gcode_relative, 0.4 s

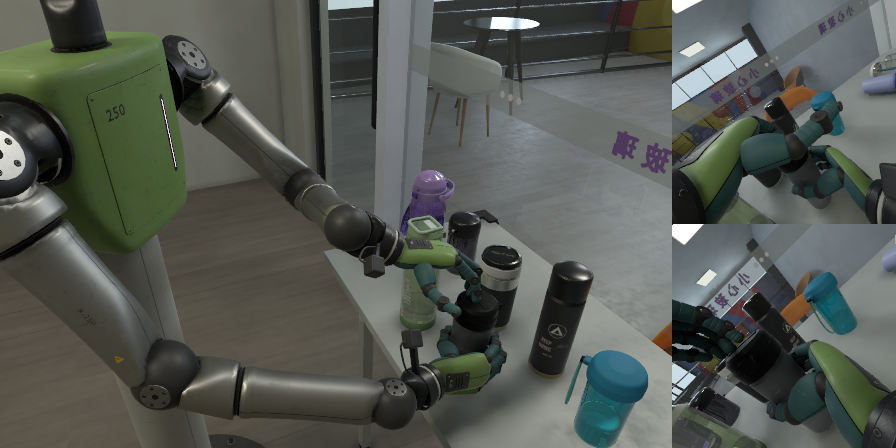R 646 57 95, 3 98 -18, 100 -3 1, 56, tips 15 12 125, 21 83 126, 4 82 126, -13 83 122, -28 80 109. L 610 33 186, 41 0 -91, -86 -34 -39, 26, tips 112 -39 64, 21 -82 126, 4 -79 124, -13 -81 122, -27 -83 110. Camera 585 -609 716, -22 82 -52, 97 25 -2

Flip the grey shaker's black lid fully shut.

T1 G91 G1 X0.5 Y-0.5 Z0.4 A0.0 B0.0 C0.0 S61.7
T1 M100 (thumb) -1.2 -7.1 0.3
T1 M100 (index) -0.1 5.4 0.2
T1 M100 (middle) -0.1 5.3 0.2
T1 M100 (ring) -0.1 4.1 0.2
T1 M100 (little) -0.2 4.1 -0.1
T2 G91 G1 X-6.7 Y2.3 Z35.1 A2.1 B-0.9 C-4.0 S96.0
T2 M100 (thumb) -82.3 35.2 33.6
T2 M100 (index) 0.1 -10.8 -0.7
T2 M100 (middle) 0.0 -16.2 -0.3
T2 M100 (ring) 0.9 -15.7 -1.0
T2 M100 (little) -0.2 -10.8 -6.1
